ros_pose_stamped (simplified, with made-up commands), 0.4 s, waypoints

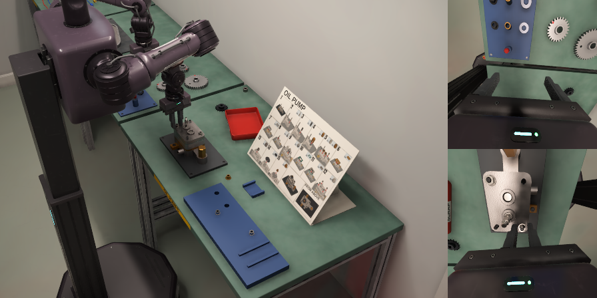R 364 68 83, 0 -1 -100, -99 -13 0, 21. L 371 355 171, 0 0 -100, 100 1 0, 98. Base. Camera -247 -1406 1256, 37 68 -63, 87 -49 0
right_pose: {position: {x: 0.3643, y: 0.0680, z: 0.0832}, orientation: {x: 0.751, y: -0.660, z: 0.001, w: 0.003}}
right_gripper: {position: 0.0210}
left_pose: {position: {x: 0.3708, y: 0.3555, z: 0.1708}, orientation: {x: 0.704, y: 0.710, z: 0.000, w: 0.001}}
left_gripper: {position: 0.0975}
base: {forward: 0.0000, left: 0.0000, turn_left: 0.000}

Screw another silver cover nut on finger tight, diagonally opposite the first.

right_pose: {position: {x: 0.3654, y: 0.0680, z: 0.0835}, orientation: {x: 0.947, y: -0.321, z: -0.001, w: 0.005}}
right_gripper: {position: 0.0000}
left_pose: {position: {x: 0.3711, y: 0.3556, z: 0.1709}, orientation: {x: 0.709, y: 0.705, z: 0.000, w: 0.000}}
base: {forward: 0.0001, left: 0.0002, turn_left: 0.001}
